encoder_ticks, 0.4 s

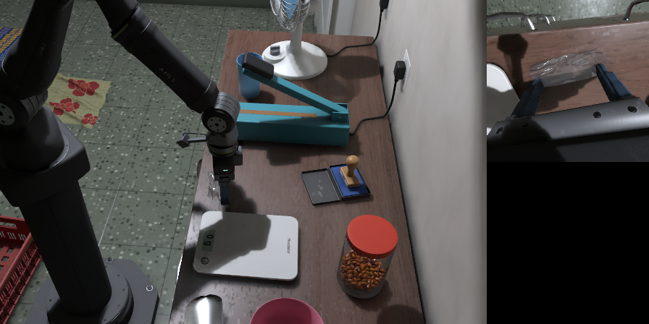R joints -38 39 97 0 43 -17, 410 306 833, 0 0 -100, -82 58 0, 89. Camera 1104 -221 1759, -55 46 -70, 64 77 0
1615,2490,3157,2049,2542,1856,89

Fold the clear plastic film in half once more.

1615,2458,3153,2048,2579,1857,90
